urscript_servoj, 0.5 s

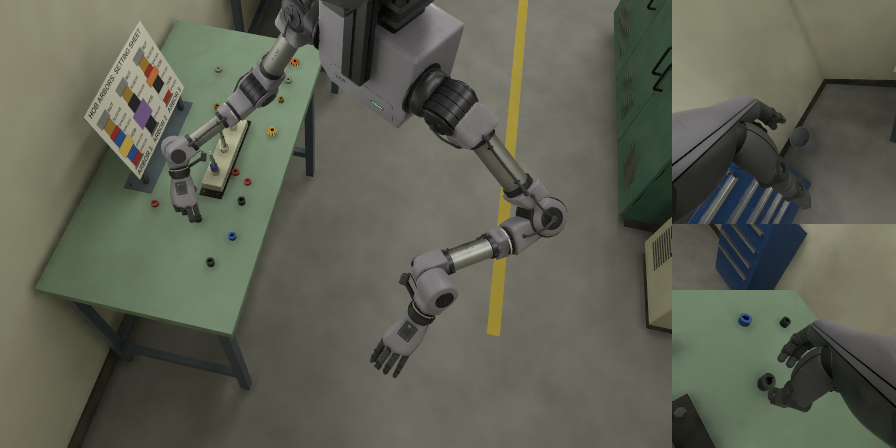R joints 9 21 64 60 -64 -80, 433 -359 61, 0 0 -100, 55 84 0, 40, tips 15 19 124, 23 74 125, 5 74 125, -11 40 66, -27 37 60. L joints -24 56 122 30 -53 33, 408 432 305, 0 0 -100, -100 0 0, 96, tips 15 12 123, 26 -105 124, 5 -106 125, -16 -106 122, -40 -102 103. Torso joints 738. Base. Camera 854 604 1677, -38 -32 -87, -69 73 3
servoj([0.1593, 0.3724, 1.1229, 1.0399, -1.1169, -1.3913]) # right
rq_move(150) # right
set_thumb([0.015, 0.019, 0.124]) # right
set_index([0.023, 0.074, 0.125]) # right
set_middle([0.005, 0.074, 0.125]) # right
set_ring([-0.011, 0.040, 0.066]) # right
set_little([-0.027, 0.037, 0.060]) # right
servoj([-0.4109, 0.9699, 2.1239, 0.5276, -0.9336, 0.5700]) # left
rq_move(0) # left
set_thumb([0.015, 0.012, 0.123]) # left
set_index([0.026, -0.105, 0.124]) # left
set_middle([0.005, -0.106, 0.125]) # left
set_ring([-0.016, -0.106, 0.122]) # left
set_little([-0.040, -0.102, 0.103]) # left
set_torso([0.738])
set_base([0.000, 0.000, 0.0000])

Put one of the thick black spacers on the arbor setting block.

servoj([0.1879, 0.3313, 0.9585, 1.0499, -0.9430, -1.3942]) # right
rq_move(187) # right
set_thumb([0.015, 0.027, 0.124]) # right
set_index([0.023, 0.067, 0.125]) # right
set_middle([0.005, 0.068, 0.125]) # right
set_base([0.000, 0.000, 0.0001])
